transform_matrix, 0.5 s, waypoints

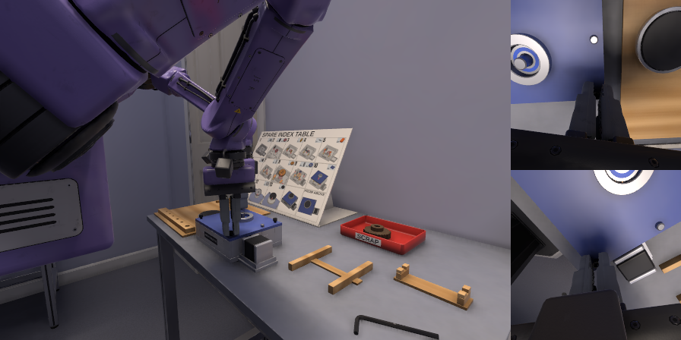R 342 -82 71, 0 0 -100, 91 -42 0, 9. L 462 55 71, 0 0 -100, 25 97 0, 9. Base. Camera 86 -498 253, 61 78 -14, 79 -61 -2
right matrix: 0.424 0.906 0.003 0.342 0.906 -0.424 -0.001 -0.082 0.001 0.003 -1.000 0.071; gripper: 0.009
left matrix: -0.967 0.255 0.001 0.462 0.255 0.967 0.005 0.055 0.000 0.005 -1.000 0.071; gripper: 0.009
base: 0.000 0.000 0.000

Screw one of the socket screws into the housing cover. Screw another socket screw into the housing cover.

right matrix: 0.982 -0.190 -0.003 0.343 -0.190 -0.982 -0.002 -0.082 -0.003 0.002 -1.000 0.070; gripper: 0.000
left matrix: 0.004 1.000 -0.004 0.462 1.000 -0.004 -0.001 0.054 -0.001 -0.004 -1.000 0.071; gripper: 0.000
